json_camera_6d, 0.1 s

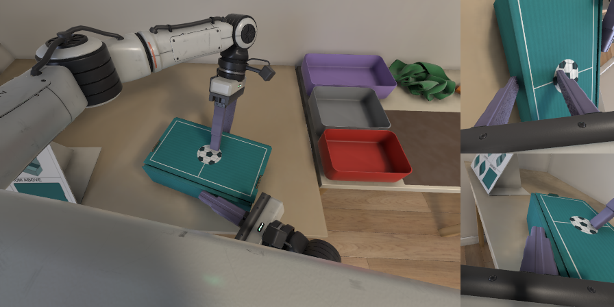R -57 102 482, -79 -32 52, 55 -75 37, 0. L -27 -39 569, -17 84 51, -31 45 -84, 69. Base. Head 12 58. Camera 547, 0 -53 -85
{"right": {"position": [-0.057, 0.102, 0.482], "rotation": [-0.273, -0.582, -0.766, 0.549, -0.748, 0.373], "gripper": 0.000}, "left": {"position": [-0.027, -0.039, 0.569], "rotation": [0.934, 0.303, -0.188, -0.313, 0.445, -0.839], "gripper": 0.069}, "base": [0.000, 0.000, 0.000], "head": [0.208, 1.012]}

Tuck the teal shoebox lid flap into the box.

{"right": {"position": [-0.057, 0.103, 0.480], "rotation": [-0.273, -0.582, -0.766, 0.550, -0.748, 0.372], "gripper": 0.000}, "left": {"position": [-0.026, -0.042, 0.569], "rotation": [0.934, 0.304, -0.186, -0.314, 0.453, -0.834], "gripper": 0.068}, "base": [0.000, 0.000, 0.000], "head": [0.208, 1.012]}
